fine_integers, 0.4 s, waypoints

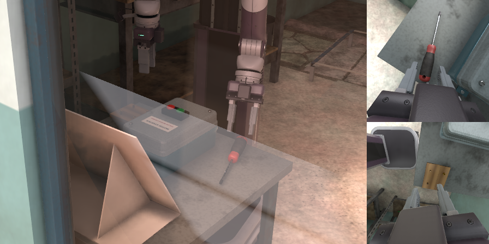R 323 -58 160, 0 0 -100, 98 19 0, 41. L 381 262 66, 47 10 -88, 22 -98 0, 46. Base. Camera 1723 765 827, -79 -40 -46, -46 89 2
32265,-5754,15967,-19954,-24252,71,4101,38122,26205,6639,-29750,-3236,-7563,4592,0,0,0

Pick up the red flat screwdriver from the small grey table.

32263,-5752,15969,-19951,-24252,71,4102,39013,26095,5529,-29131,-2876,-10208,4592,2,3,1
